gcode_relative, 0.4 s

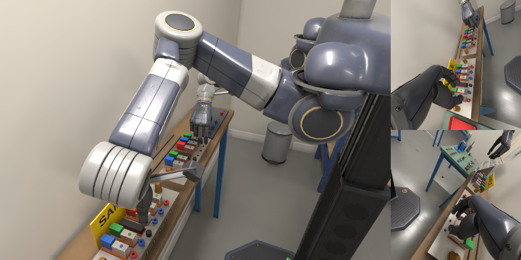R 391 -71 73, -1 -1 -100, -14 99 -1, 27, tips 15 26 124, 24 68 126, 6 67 126, -10 40 66, -21 39 59. L 368 395 180, 0 0 -100, -57 82 0, 27, tips 15 -26 124, 24 -67 125, 6 -67 125, -10 -40 66, -21 -39 59. Base. Camera 156 661 581, 30 -80 -52, -93 -36 2

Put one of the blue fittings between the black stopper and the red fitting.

T1 G91 G1 X13.8 Y-91.6 Z-0.3 A0.5 B-0.8 C-3.0 S27.1
T2 G91 G1 X0.0 Y0.0 Z0.0 A0.0 B0.0 C0.0 S27.1
